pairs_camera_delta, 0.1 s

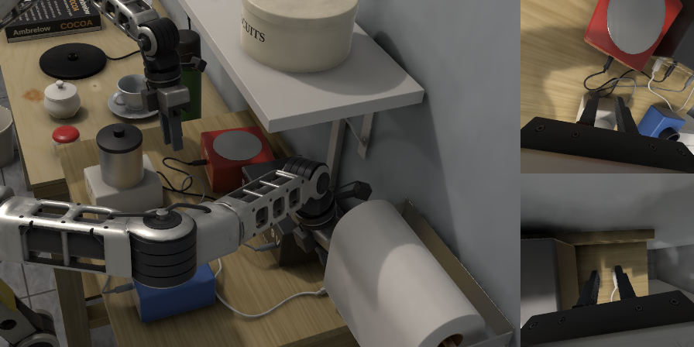R 125 157 1236, 26 72 64, 52 45 -72, 29. L -170 -64 1384, 7 88 47, 52 37 -77, 29. Camera 954, 6 -76 -64

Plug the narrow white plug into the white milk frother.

R: position x=+0 y=+4 z=+0 rotation rx=+0.0 ry=+0.1 rz=+0.0 | L: position x=+0 y=+0 z=+0
